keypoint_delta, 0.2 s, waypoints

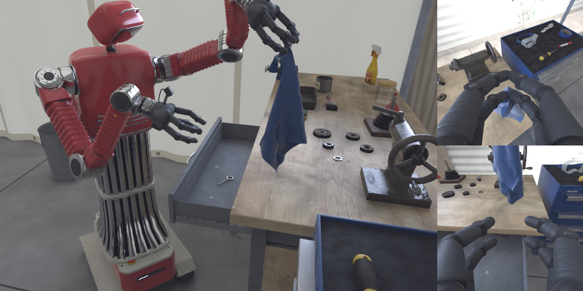R -60 427 946, 91 38 -15, -16 -1 -99, 44, tips 18 -30 147, 18 30 146, -18 30 146, -18 -30 146. L 184 162 916, 57 58 -58, -72 0 -70, 0, tips 18 3 148, 18 -7 149, -18 -9 147, -18 7 147. Camera 744, 0 45 89, 100 -1 0

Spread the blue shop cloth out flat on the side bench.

R500501501501497505500498496t500500500i500500500m500500500r500500500 L500497500501500500501500500t500482490i500527485m500525487r500475486
